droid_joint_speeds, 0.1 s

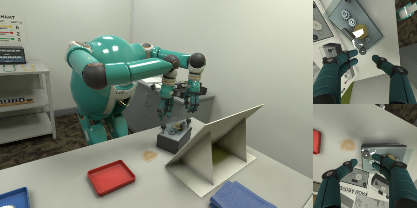R joints 96 44 -60 98 -94 100 152, 484 -68 170, -1 -1 -100, -21 98 -1, 34, tips 0 -26 146, 12 24 147, -12 24 147. L joints 97 44 -59 90 -94 100 -149, 521 85 179, -1 -1 -100, -82 57 1, 33, tips 0 26 145, 12 -24 147, -12 -24 147. Torso joints 429. Base. Camera 936 -712 519, -58 74 -35, 76 64 9

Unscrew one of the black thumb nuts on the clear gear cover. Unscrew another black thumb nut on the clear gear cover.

[-0.01, 0.01, 0.00, -0.01, 0.00, -0.01, -0.02, 0.73, 0.000, 0.000, 0.000, 0.000, 0.000, 0.000, 0.000, 0.000, 0.000, 0.02, -0.08, -0.07, -0.09, -0.02, 0.02, -0.09, 0.74, 0.000, 0.000, 0.000, 0.000, 0.000, 0.000, 0.000, 0.000, 0.000, 0.000, 0.000, 0.000, 0.00]
